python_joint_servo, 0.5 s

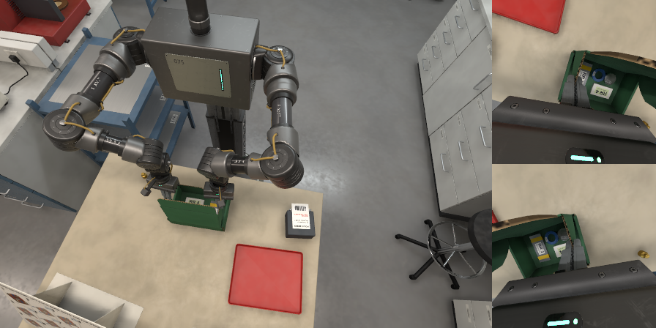R joints 92 11 -115 113 -69 -24 14, 480 -100 1057, 29 0 -96, -5 -100 -2, 2. L joints 92 14 -116 116 -71 -25 18, 474 121 1057, 29 2 -96, 12 -99 2, 2. Torso joints 945. Base. Camera 755 279 2036, -44 -8 -89, -19 98 0
right.servo_j([1.608, 0.196, -2.014, 1.968, -1.204, -0.415, 0.236])
right.gripper.move(0.002)
left.servo_j([1.607, 0.236, -2.020, 2.020, -1.231, -0.441, 0.317])
left.gripper.move(0.002)
torso.move(0.945)
base.move(0.000, 0.000, 0.000)

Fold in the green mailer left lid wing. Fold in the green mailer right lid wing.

right.servo_j([1.571, 0.158, -2.054, 2.037, -1.241, -0.566, 0.412])
right.gripper.move(0.004)
left.servo_j([1.589, 0.167, -2.104, 2.087, -1.243, -0.585, 0.519])
left.gripper.move(0.004)
torso.move(0.946)
